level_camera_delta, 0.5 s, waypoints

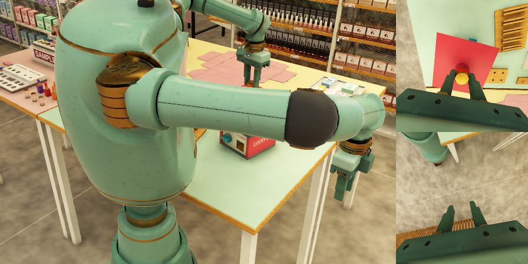R 343 608 735, 0 100 0, 65 0 76, 37. L 184 573 1270, 0 100 0, -64 0 77, 31. Base. Camera 831, 0 52 85, 100 0 0

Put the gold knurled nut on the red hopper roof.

R500500500 L501513502500504500490 B500500500
